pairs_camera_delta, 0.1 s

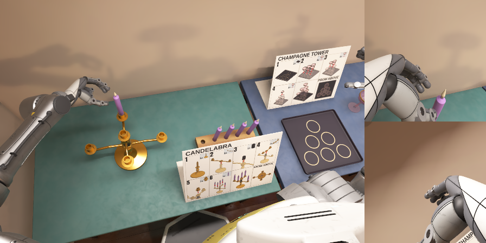R 555 -170 762, -87 -41 27, 46 -88 14, 104, tips 9 -10 133, 25 112 135, 7 113 135, -11 113 131. L -278 -93 863, 65 22 73, 17 89 -42, 40, tips 14 -22 134, 25 -78 135, 7 -79 135, -11 -44 71. Base. Camera 1123, 7 -45 -89

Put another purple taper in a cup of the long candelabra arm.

R: position x=-1 y=+0 z=+0 rotation rx=+0.1 ry=+0.0 rz=+0.0 | L: position x=+11 y=-17 z=-37 rotation rx=-0.7 ry=+1.9 rz=+2.4 grip=+1 thumb thumb_x=+0 thumb_y=+1 thumb_z=+0 index index_x=+0 index_y=+0 index_z=+0 middle middle_x=+0 middle_y=+0 middle_z=+0 ring ring_x=+0 ring_y=+0 ring_z=+0 | base forward=+0 left=+0 turn_left=+0.0
